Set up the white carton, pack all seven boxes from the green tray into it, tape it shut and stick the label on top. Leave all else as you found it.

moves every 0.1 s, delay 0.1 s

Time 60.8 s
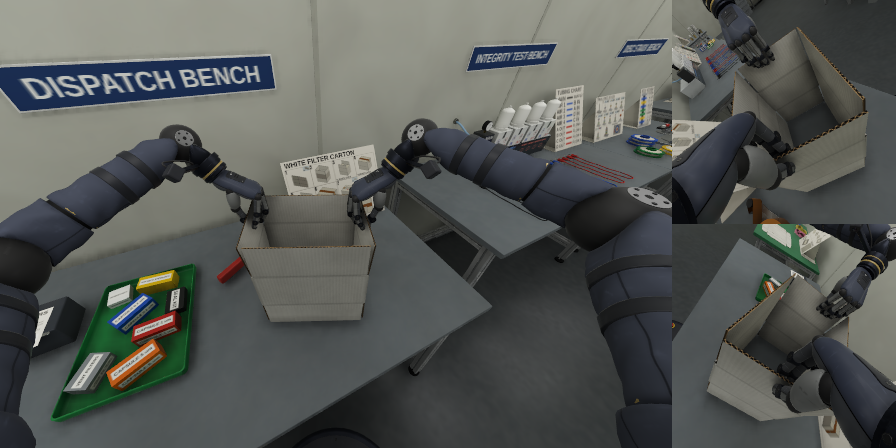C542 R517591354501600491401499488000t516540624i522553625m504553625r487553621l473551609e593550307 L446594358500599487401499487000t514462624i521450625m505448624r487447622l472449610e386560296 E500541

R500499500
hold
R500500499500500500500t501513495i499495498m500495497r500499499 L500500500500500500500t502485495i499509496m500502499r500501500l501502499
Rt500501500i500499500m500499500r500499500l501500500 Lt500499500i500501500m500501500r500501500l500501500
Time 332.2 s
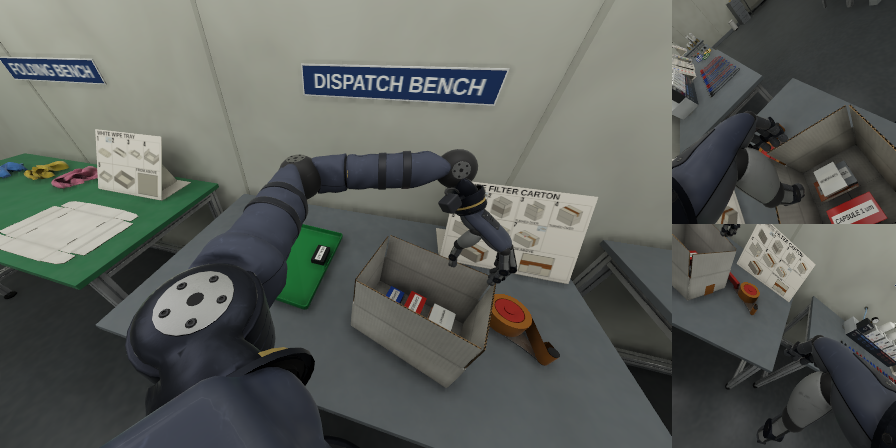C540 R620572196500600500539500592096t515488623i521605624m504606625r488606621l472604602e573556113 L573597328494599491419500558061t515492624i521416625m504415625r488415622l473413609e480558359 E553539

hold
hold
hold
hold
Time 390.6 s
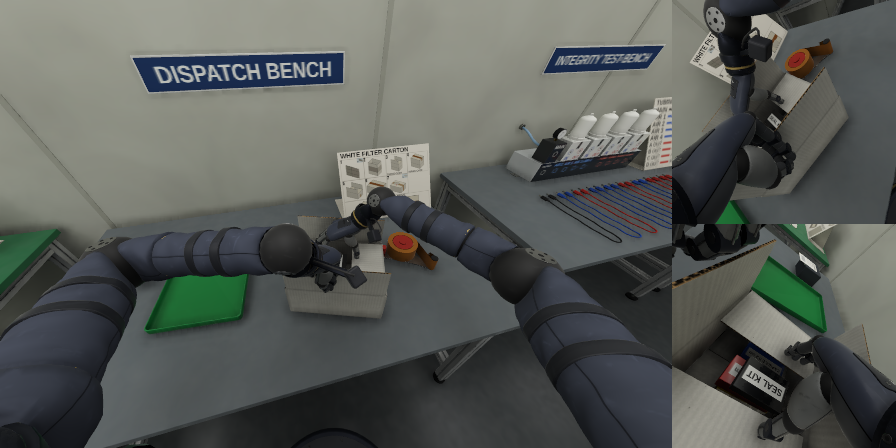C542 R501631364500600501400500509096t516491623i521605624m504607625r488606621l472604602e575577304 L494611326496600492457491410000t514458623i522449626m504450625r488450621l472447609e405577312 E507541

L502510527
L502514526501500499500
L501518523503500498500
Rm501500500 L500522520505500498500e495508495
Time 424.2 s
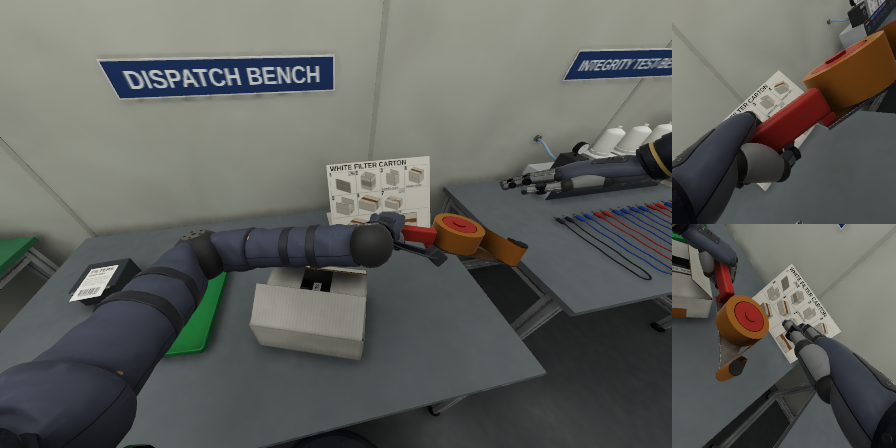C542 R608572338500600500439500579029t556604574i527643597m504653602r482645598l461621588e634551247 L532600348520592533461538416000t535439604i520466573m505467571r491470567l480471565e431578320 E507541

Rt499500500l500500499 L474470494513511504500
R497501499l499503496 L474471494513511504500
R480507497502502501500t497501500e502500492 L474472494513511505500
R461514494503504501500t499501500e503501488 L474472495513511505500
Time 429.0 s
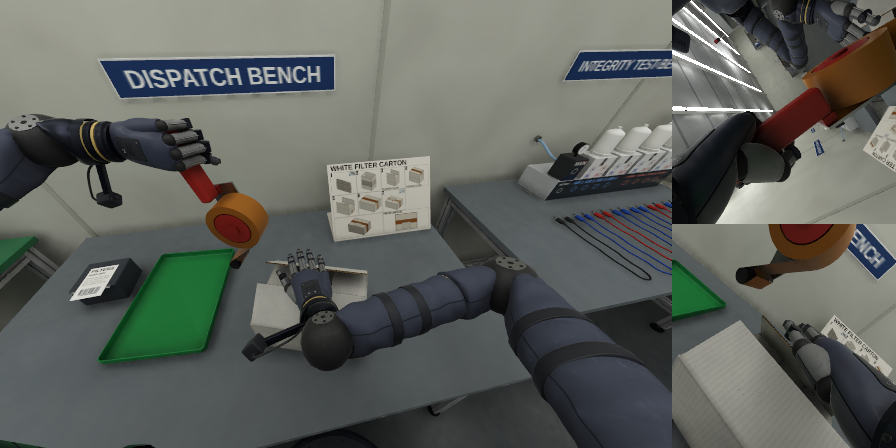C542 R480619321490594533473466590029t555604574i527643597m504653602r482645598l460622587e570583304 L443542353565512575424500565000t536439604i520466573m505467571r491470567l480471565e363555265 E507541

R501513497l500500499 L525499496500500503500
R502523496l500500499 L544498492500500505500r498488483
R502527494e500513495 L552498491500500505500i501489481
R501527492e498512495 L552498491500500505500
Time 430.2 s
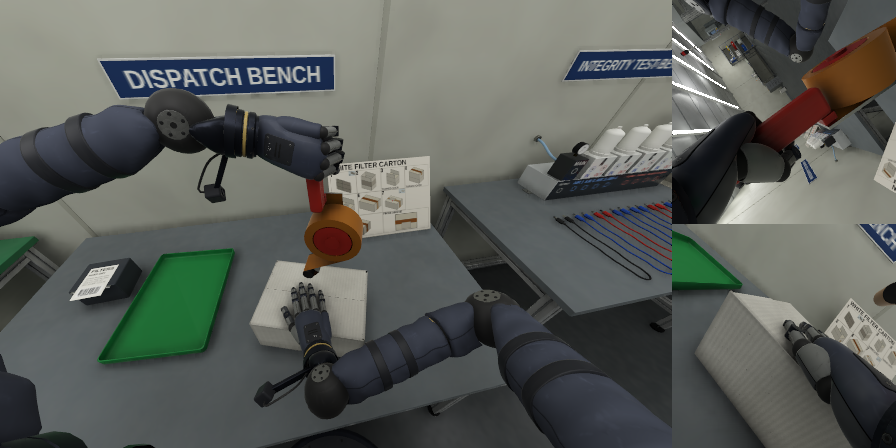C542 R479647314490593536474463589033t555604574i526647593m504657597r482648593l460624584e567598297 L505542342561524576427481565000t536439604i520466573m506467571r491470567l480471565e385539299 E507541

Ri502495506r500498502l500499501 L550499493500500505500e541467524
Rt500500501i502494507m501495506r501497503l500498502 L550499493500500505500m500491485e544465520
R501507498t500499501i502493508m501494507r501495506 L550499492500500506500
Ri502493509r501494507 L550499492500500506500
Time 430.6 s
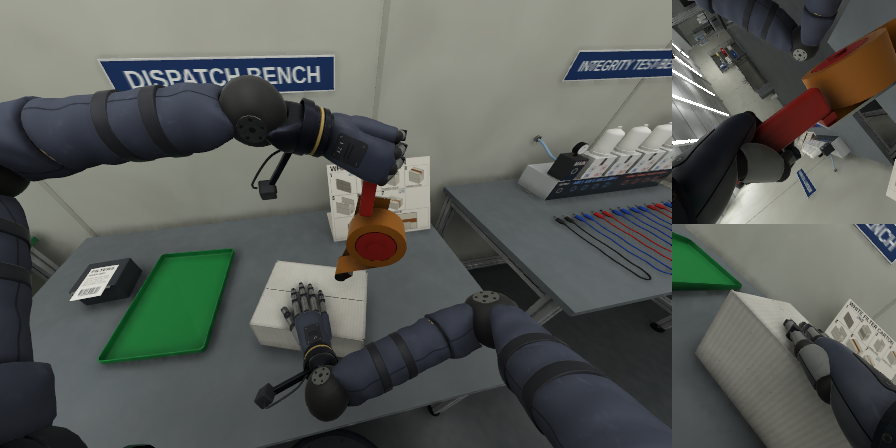C542 R479648314489593536474462589032t556604574i527646593m504657597r482648593l460624584e567598297 L527542338559528576429474565000t535439604i519466573m506467571r491470567l480471565e405524308 E507541

Rt498500501i501492509m500494507r501493508 L549500493500500505500r497488482e551474510
Rt495501501i501491510m500494508l500498503 L546503493500499505500e550478507
Rt498500501m500493508r500493508 L541508494501499506500e547485506
Rt502499501i501491509m500492509 L537514495501500506500i501489481m499490486e543491505
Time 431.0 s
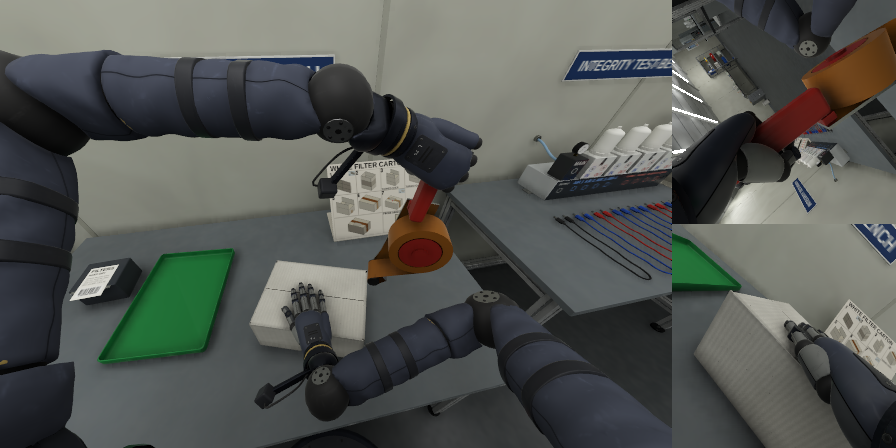C542 R479647314489592537474462589031t552605575i527645595m504656599r482646595l460623585e567598297 L548544335556532576431467565000t535439604i519466573m506467571r491470567l480471565e426515312 E507541

Rt502499501i501492508m500491510r500493508 L532519496500500505500e539495503
Rt503499500i501491509r500495506l500499501 L527525496500500506500
Rt503499500m501490510 L522530496500500506500
Ri501491509m501490511r501495506 L517536497500500506500
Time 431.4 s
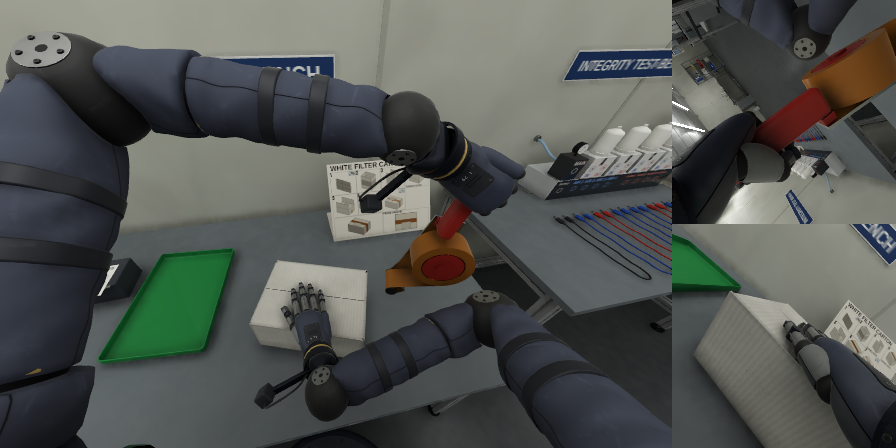C542 R479647314489592537474461588031t556604575i527644595m504655600r482646596l460623585e567598297 L561555333554536577434461564000t535439604i519466573m506467571r491470567l480471565e442514313 E507541

Ri501491510r501494507l501499501 L512541498500500506500
Rt502499500m500489511 L509547497500500506500
Rm500489512r500494507 L507550496499500506500e521518507
Rt499501500i501490510r500494507 L506551497499500506500e521521507
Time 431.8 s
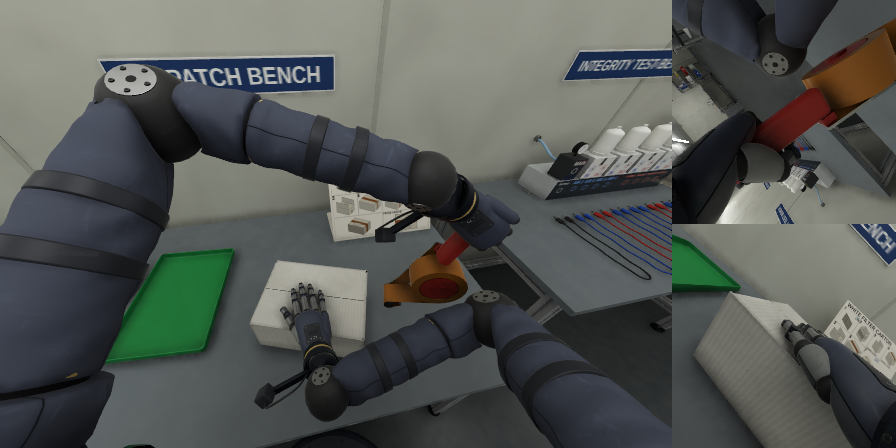C542 R479647314489592537474461588032t558603575i527644596m504655600r482646596l461622586e567598297 L566576332550539577438454563000t535439604i519466573m506467571r491470567l480471565e452521316 E507541

Rm500489512r500494507 L505550499500500506500e520524507
Rm500489511 L504545499500500506500e517527507
Rt498501500m500488511 L502526499i502490481e509518504
Rr501494507l500500499 Le503505501
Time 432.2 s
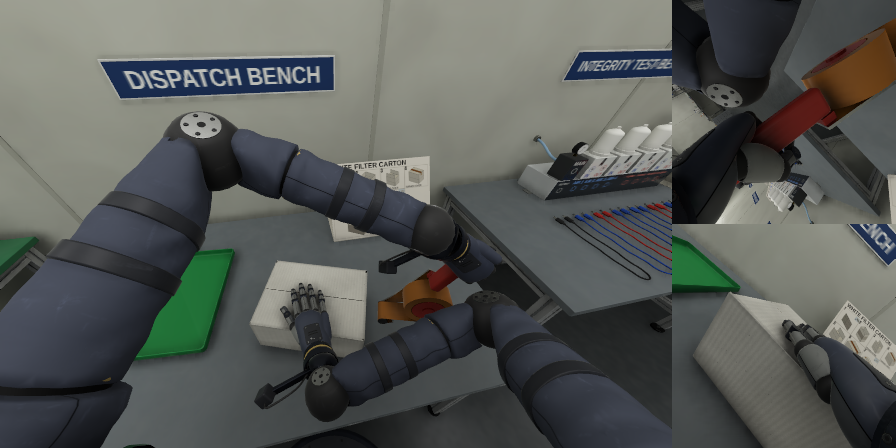C542 R479647314489592538474461588030t556604575i527644597m504654601r482645597l461622586e567598297 L568594331547541578441449563000t535439604i519466573m506467571r491470567l480471565e459532319 E507541

Rl499501499
Rr501493507 L498499500499500502500
Rt501500500m501488512r501491509 L499500500
Rr501492508
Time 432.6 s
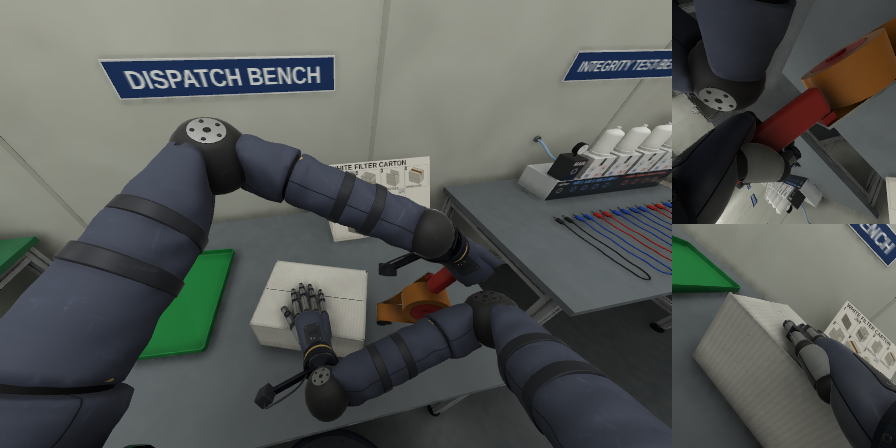C542 R479647315489592538474461588030t556604575i527643597m504654601r482645598l460623585e567598297 L568594332547542578441449563000t536439604i520466573m506467571r491470567l480471565e459532319 E507541

Rt499500500r500494506 L497499500
Rr500495505 L486499501500500501500i501489481
Rm500488512 L475498503501499502500l496489482
Rt501500500 L473499503m499490486r498488482
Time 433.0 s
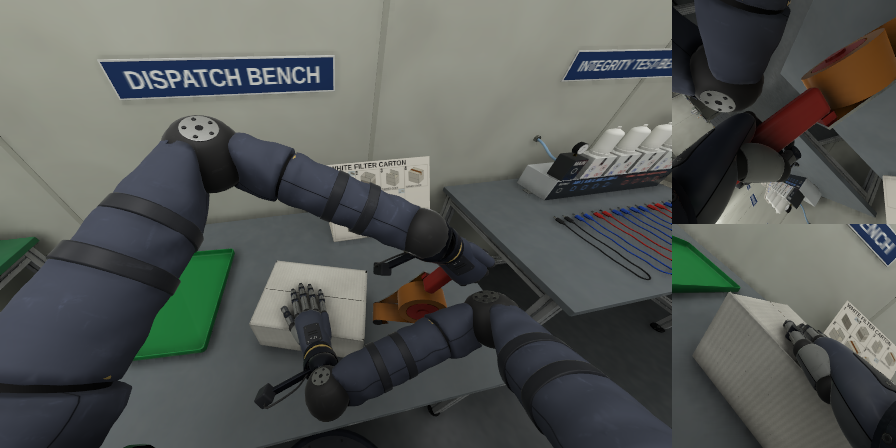C542 R479647314489592538474461588030t555604575i527643597m505654601r482645597l460623585e567598297 L562594332546541579441448562000t536439604i520466573m506467571r491470567l480471565e454532320 E507541

Rr500494506 L477499502
L483500502
L488501502t499498499
Rt501500500 L492501502m499491485
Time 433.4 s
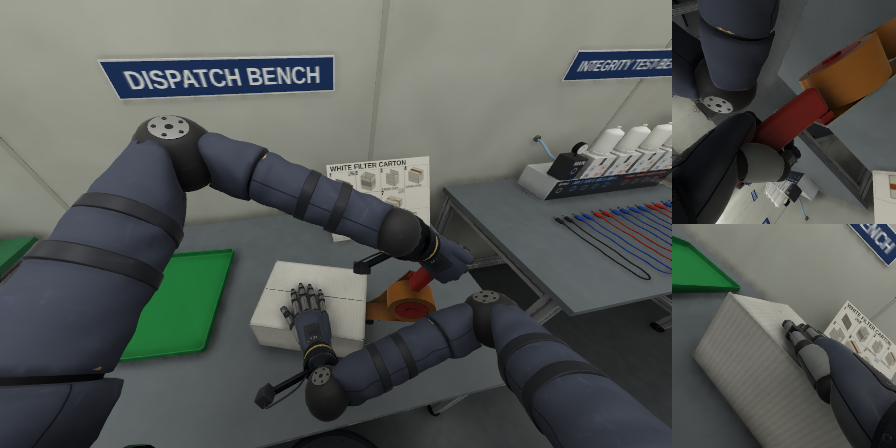C542 R479647315489592538474461588030t556604575i527643597m505654601r483645597l460623585e567598297 L555593333547540579439450562000t536439603i520465574m505466572r491470567l480471565e446533321 E507541

L494500501t499498499i501491480
Rt499500500m500487513 L497495500
Rt497501500 L498490499l497489481
L499487499t499498499i501491479
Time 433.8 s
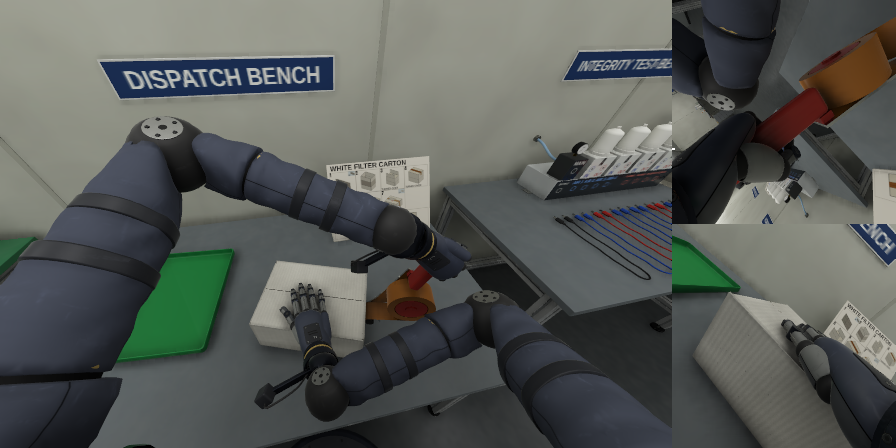C542 R479647314489592538474461588030t556603575i527643597m505654601r483645597l460623585e567598297 L555591333547540579439450562000t536438603i520465574m505466572r491470567l480471565e445531321 E507541

Rt499501500i500491508 L499485499r497488482
L498483500500501504500
L496482500500501503500
Rm500486513 L492479500500501500500
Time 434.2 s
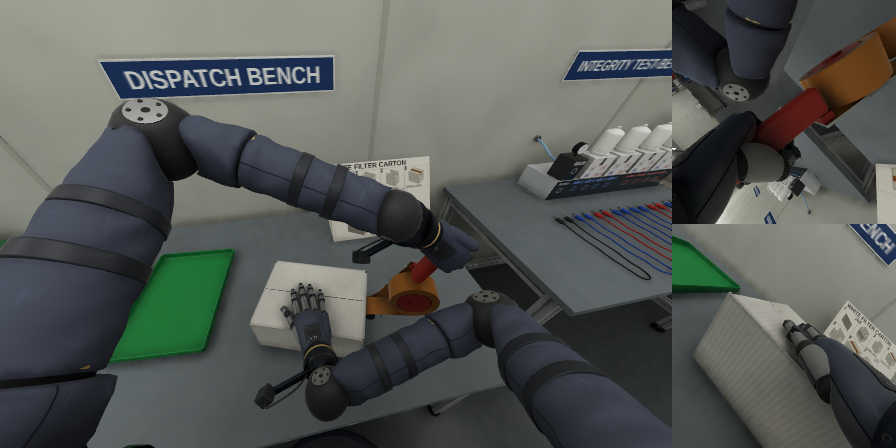C542 R479647315489592538474461588029t556604574i527643597m504654601r482645597l460623585e567598297 L555583333548539579439451562000t536438603i520465574m505466572r491470567l480471565e444526319 E507541

Rt500500499 L487477501499500496500i500491479
Rt499500500i500492509 L481478502498500494500
Rt501500500 L478481502498501492500
L474487504498500492500i501491479
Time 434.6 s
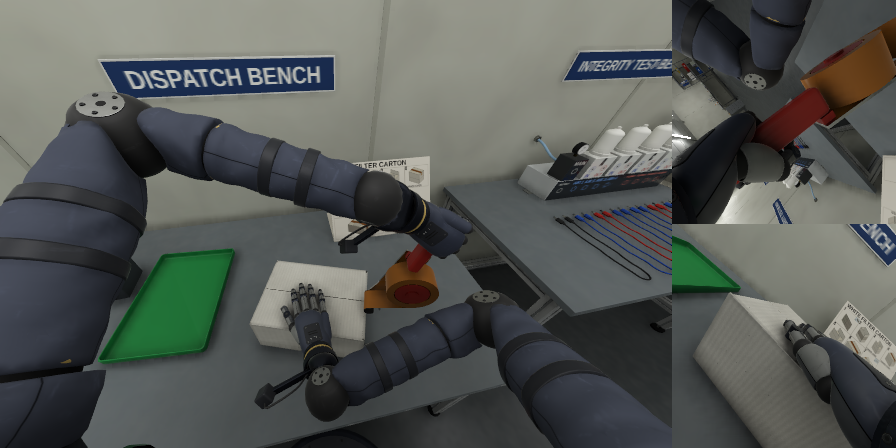C542 R479647315489592538474461588029t555604574i526643597m504654602r482645597l460623585e567598297 L548574334552535578434459563000t536438603i519465573m505466571r491470567l480471565e432527318 E507541

L472493504498500493500
L473499504499500494500
Rt499500500 L475503503499500495500e470514495
L477503503499500497500m499491485e474508493
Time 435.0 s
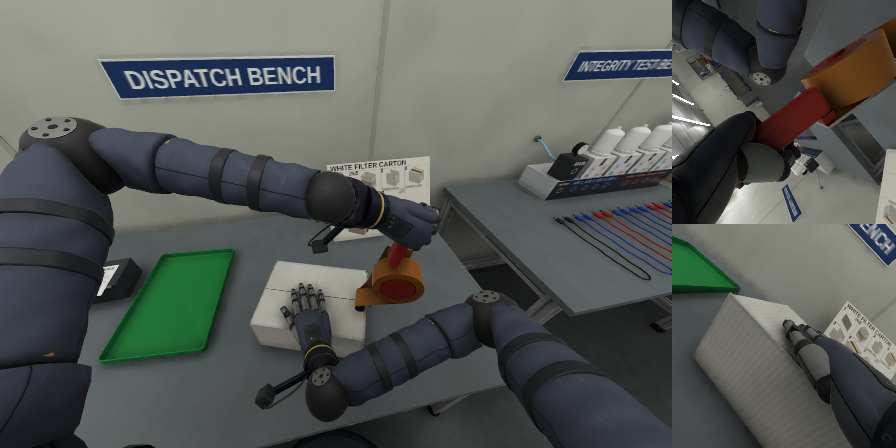C542 R479647314489592538474461588029t556604574i526643597m504654602r482645597l460623585e568598297 L537572336556530577430467563000t536439603i520465573m505467571r491470567l480471565e416533317 E507541

Rm501486513 L481503503499500499500i501490479e479504493
Rr501495506 L489504503499500499500l497489482e488503496
Le496503499
Ri501492508 Le499504501
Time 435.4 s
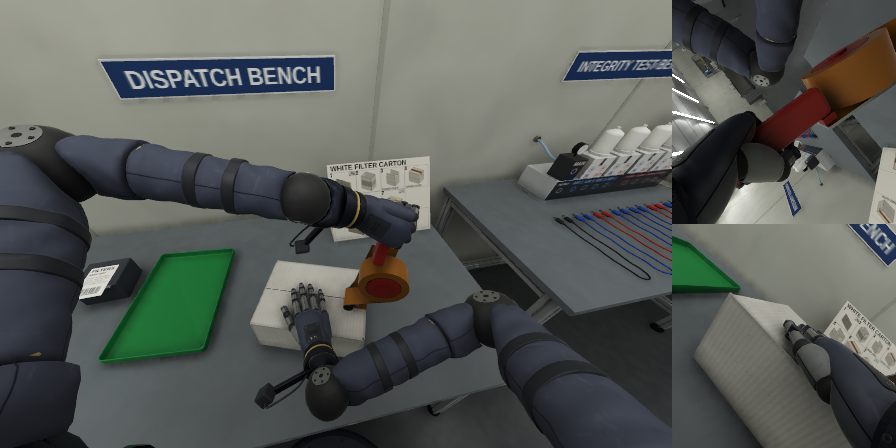C541 R479647315489592538474461588029t555604574i526643597m504654602r482645597l460623585e568598298 L531572337556530577429469564000t536439603i519466573m505467571r491470567l480471565e411533315 E507541

Lt499498499e499505501
Le498506501
Rm501486514 L499503501e498506501
R501507497 Le498505501
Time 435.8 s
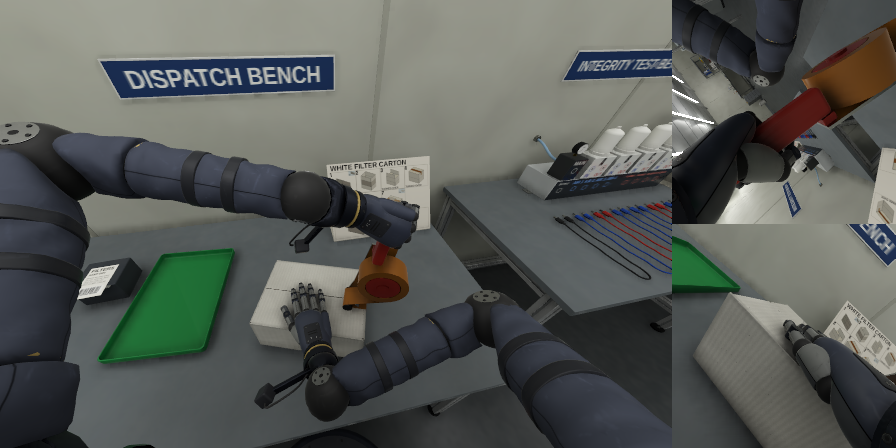C542 R479646315489592538474461588029t555604574i527643597m504654602r482645598l460623585e567598298 L531572337556530577430468563000t536439603i520466573m505467571r491470567l480471565e411532315 E507541

R501495497i501492507r501495505
R501484496m501486513
R500483492m501487511r501498502
R500487487497498499500i500502498m500491507r500503497e498494503
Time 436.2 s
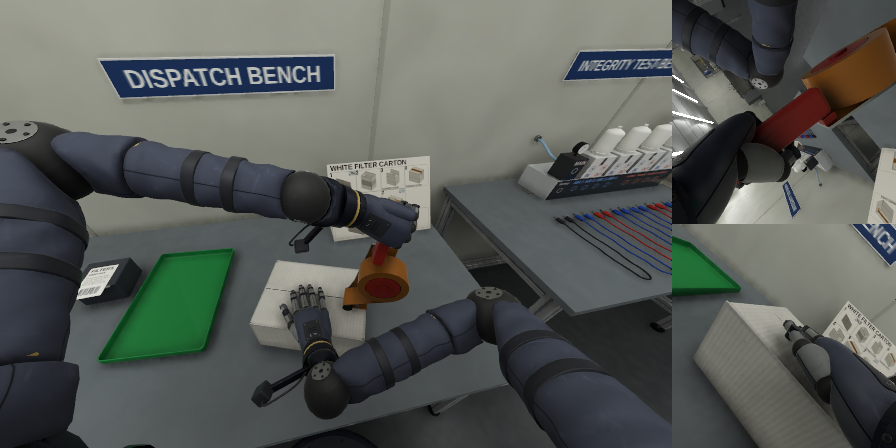C542 R479641312490594534473465590019t555604574i528636604m505641614r483640602l460623585e568596298 L531572337556530577430468563000t536439603i520466573m505467571r491470567l480471565e411532314 E507541

R503494480499492500500i499505496m500496502r499504495e506493502
R507500474500486500500i499505495m499508494r499504496e516493500
R509503472499484500500i499505496m499512490
R508504474499485500500i500503497m499510491e522501493
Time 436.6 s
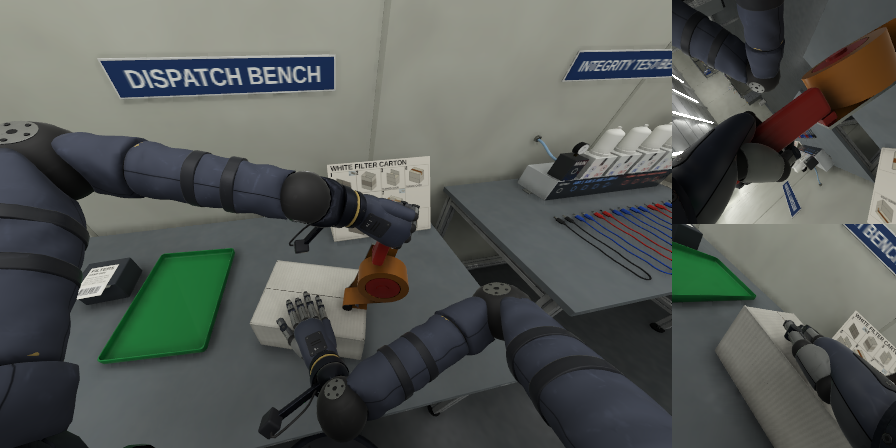C542 R481640301484594531458465584025t555604574i527642598m504646610r482645597l460623585e573594298 L531572337556530577430468563000t536439603i520466573m505467571r491470567l480471565e411532314 E507541

R504508483500491500500m500507493e516511489
R501513492i500501498m500505495e507514490
R499520498i500502497r500500499e502511493
R500522500 Lr498488481
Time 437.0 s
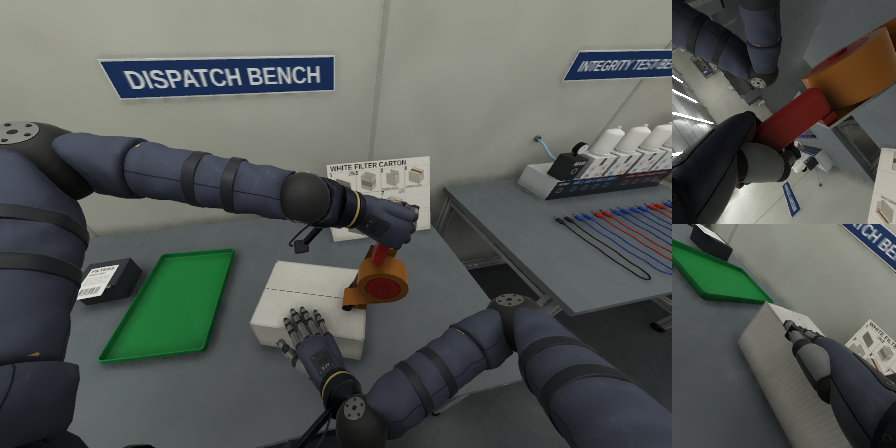C542 R482646297482594530451465580030t555604574i526643598m504654601r482645597l460623585e577599294 L531573337556530577430468563000t536439603i520466573m505467571r491470567l480471565e411532314 E507541

R501515500499500499500m500500499r500499500
Rm501500500r500498502
Ri501496505m501498502r500499502
Ri501495505m501495506
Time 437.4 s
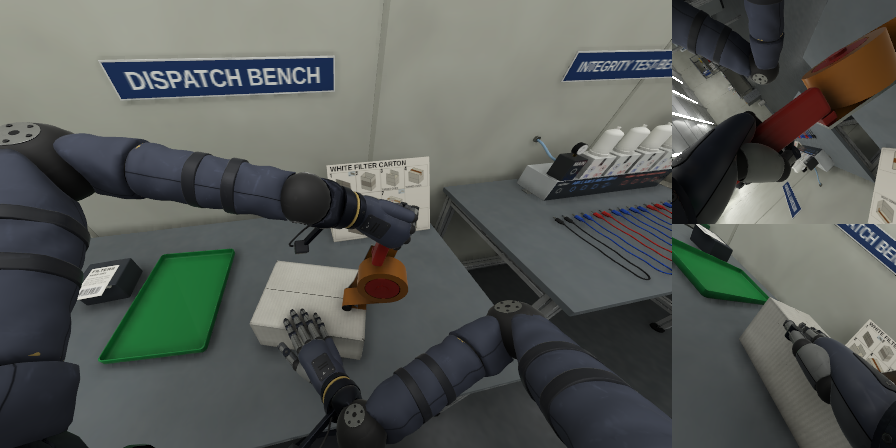C542 R482648297480593532452462579033t555604574i526646594m504657597r482648593l460624584e577600293 L531573337556530577430468563000t536439603i520466573m505467571r491470567l480471565e411532315 E507541

Ri501495505m501494507r500497504 L495502502499500497500m499490486
Ri501496503r501496505 L477500507499500493500
Ri501494505m500494507r501495506 L459498511498500488500
R500508500m500493507r500495506l501499500 L451498511497500486500
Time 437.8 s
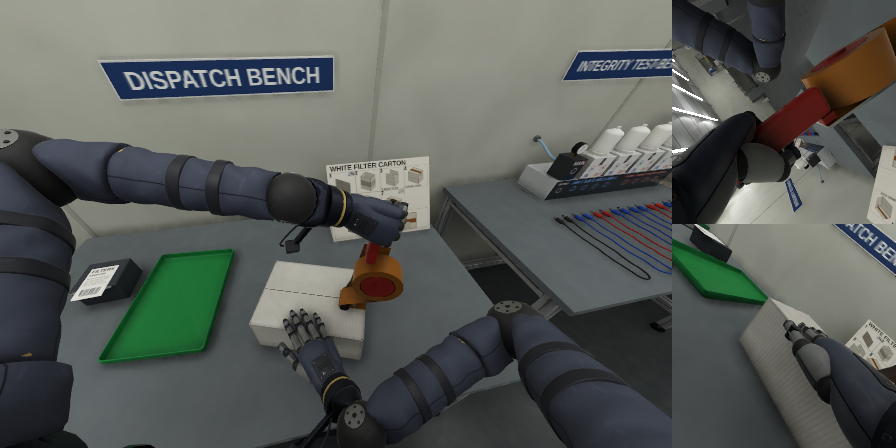C541 R482648297480592533452462579032t555604574i527646594m505657598r483647594l460624584e577600294 L522571339558527577427475564000t536439603i520465573m505467571r491470567l480471565e400535310 E507541

Ri501495503m500493508 L450500509498500486500
Ri501495504r500495506l501499501 L452502509499500487500r497488482
Rm501494507r501494507 L452504510498500488500
Rm501493508 L451505510498500488500e467510465
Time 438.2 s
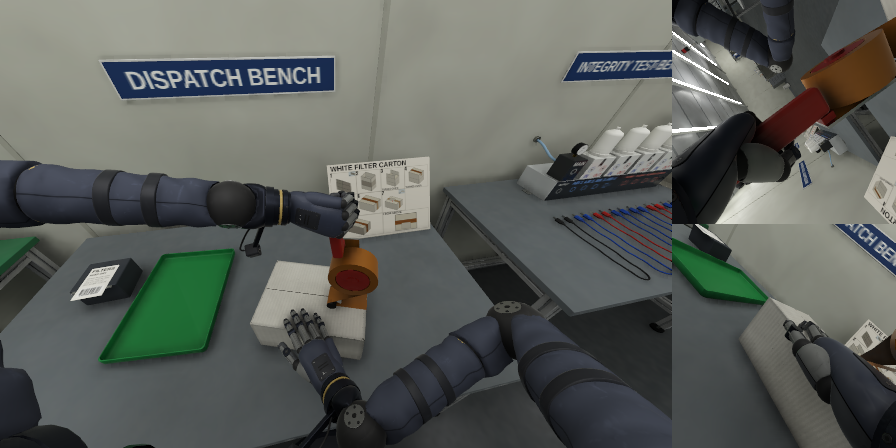C541 R482648297480592533452462579032t555604574i527645593m504656598r482647595l461623584e577600294 L502569342563518576424491565000t536439603i520465573m505466571r491470567l480471565e383531294 E507541

Ri501495506m500492509 L450506510499499488500e468525467
Rm500492509r500493508l500498502 L450507510499499488500e470530467
Ri500495507m500491510 L451508510499500489500e475533469
Rr500493508l500498502 L452509510499500489500e479532470
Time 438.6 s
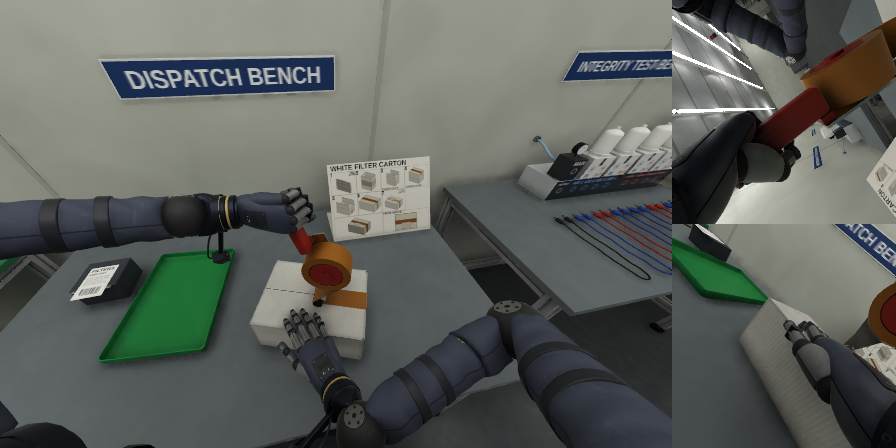C541 R482647297481592533452461579031t555604574i527645594m504656599r482647595l461622585e577600294 L481569345565508576424508564000t536439603i520465573m505466571r491470567l480471565e370543280 E507541

Ri500495507m500491510r500493508l499499501 L452510510499499489500e484530472
Rm500491510 L452511509499499490500e488525475
Ri501496505m501490511r501492508l500499501 L452512509499500490500
Ri501494507m501489511 L453513510499500490500
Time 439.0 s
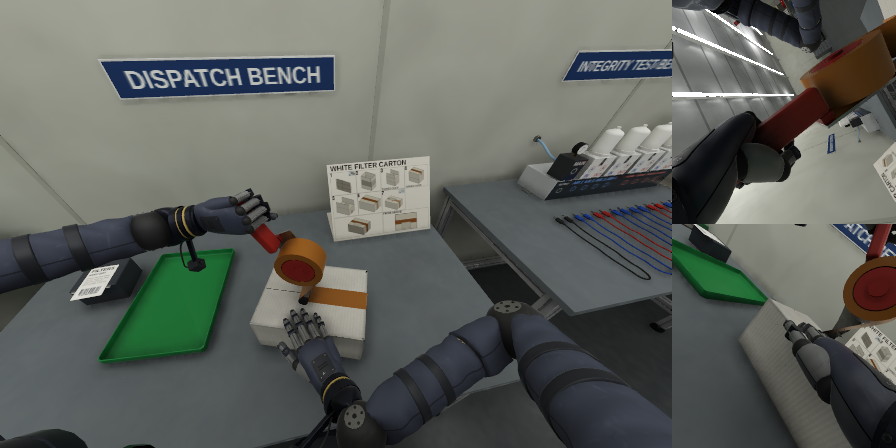C541 R482647297480592534452461578031t555604574i527645595m504655600r482646596l460622585e577600294 L460571348565498576427523564000t536439603i520465573m505466572r491470567l480471565e364554268 E507541

Rm501489512 L453514510499499490500
Ri501494507r501492508l500500501 L454515509499499491500
L455516509499500491500
Ri500494507m501489511 L455517509499500490500m500491485
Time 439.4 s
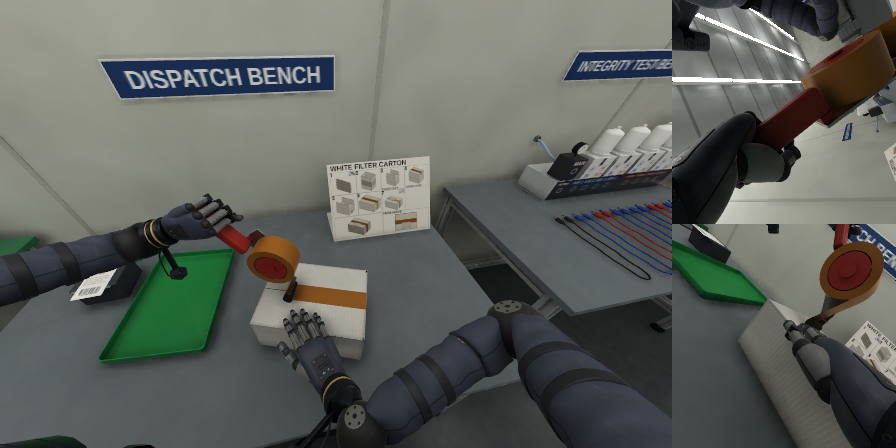C541 R482647297480592534452461578030t555604574i527644596m504654601r482645597l460622586e577600294 L439576351564488576432537563000t536439603i520465573m505466572r491470567l480471565e363556266 E507541

Rl500501499 L456518509498499490500
L457518509498499491500
Ri501495505m501489511 L457519508499499491500
L458520508499499491500m499491485
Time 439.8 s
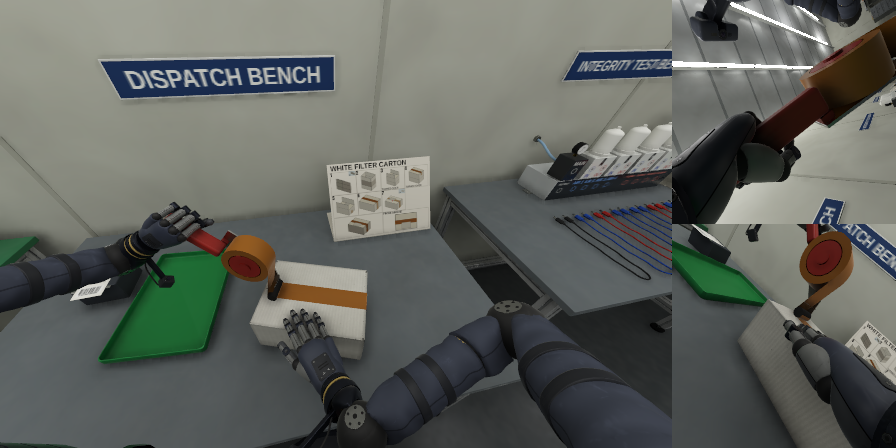C542 R482647297480592534452460578030t555604574i527644597m504654601r482645597l460623585e577600294 L420582354561479577440551562000t536439603i520465573m506466571r491470567l480471565e365559270 E507541

L462518508499500492500e507515516
Ri500494506r501493508 L472511506499500496500
L483505504i501490480
Rm501488511 L492505503
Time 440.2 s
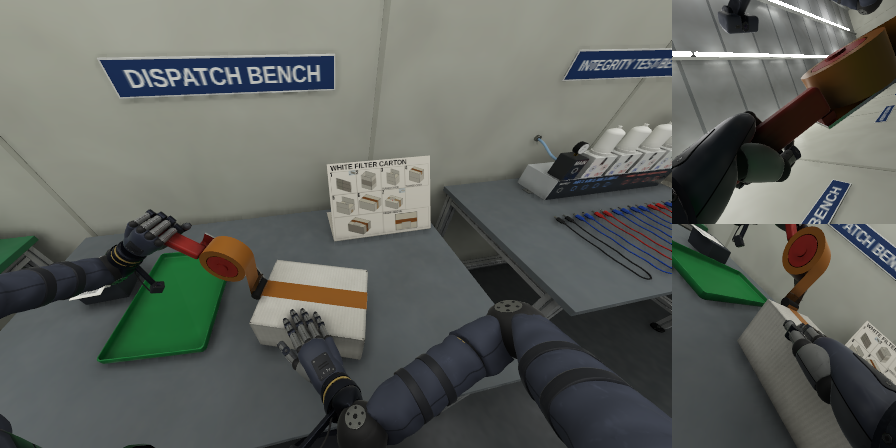C542 R482646297480592534452460578029t555604574i527643597m504654601r482645598l460623585e578600293 L407586356559475577445557561000t536439603i520465573m506466571r491470567l480471565e367562274 E507541

Rr501493507 L497506503
Rr501494506 L501509502
L505509501
Rm501488512r501493507 L510506499499499498500
